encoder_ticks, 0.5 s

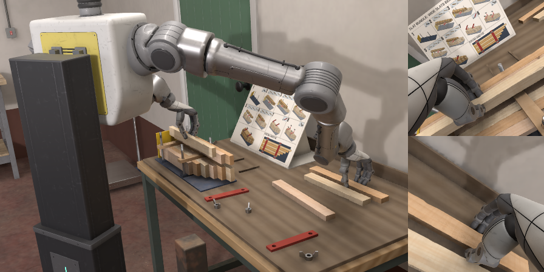R joints 27 72 -73 84 15 -27 103, 584 -564 36, 4 9 -100, 89 -46 -1, 40, tips 14 22 134, 25 78 135, 6 78 135, -11 79 132. L joints 57 49 -92 120 19 -53 80, 534 56 147, -5 -7 -100, -87 49 1, 12, tips 16 -36 134, 25 -64 135, 7 -65 135, -11 -64 131. Torso joints 888. Base. Camera -906 -996 716, 79 54 -31, 54 -84 -8
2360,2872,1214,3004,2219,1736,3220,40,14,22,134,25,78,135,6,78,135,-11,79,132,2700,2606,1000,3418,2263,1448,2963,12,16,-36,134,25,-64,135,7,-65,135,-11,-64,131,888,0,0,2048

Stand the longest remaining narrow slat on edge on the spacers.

2356,2861,1218,2989,2213,1740,3220,40,14,22,134,25,79,135,6,78,135,-11,79,132,2549,2614,1067,3394,1983,1505,3013,0,17,-62,123,23,-49,129,6,-58,132,-11,-59,129,888,0,0,2048
